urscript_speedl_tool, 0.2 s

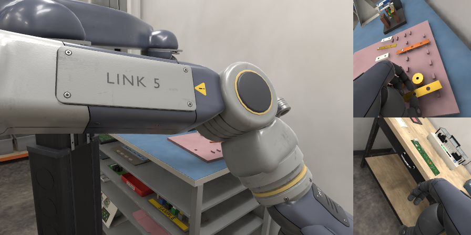R 168 253 215, 0 100 -1, 93 0 -37, 49, tips 15 14 125, 24 79 126, 6 78 125, -10 40 66, -21 40 60. L 395 399 1134, 12 98 13, 75 0 -66, 4, tips 18 -32 107, 19 -59 108, 6 -44 67, -10 -40 59, -21 -40 54. Base. Camera 428, 1 25 97, 100 -4 0

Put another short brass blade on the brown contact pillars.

speedl(in_tool([0.002, 0.000, 0.000, 0.00, 0.00, 0.00]), a=5) # right
rq_move(124) # right
set_thumb([0.000, 0.000, 0.000]) # right
set_index([0.000, 0.000, 0.000]) # right
set_middle([0.000, 0.000, 0.000]) # right
set_ring([0.000, 0.000, 0.000]) # right
set_little([0.000, 0.000, 0.000]) # right
speedl(in_tool([0.019, -0.026, -0.079, -0.15, 0.01, 0.83]), a=5) # left
rq_move(255) # left
set_thumb([0.000, 0.000, 0.000]) # left
set_index([0.000, 0.000, 0.000]) # left
set_middle([0.000, 0.000, -0.011]) # left
set_ring([0.000, -0.003, -0.007]) # left
set_little([-0.002, 0.000, -0.005]) # left
set_base([0.000, 0.000, 0.00])
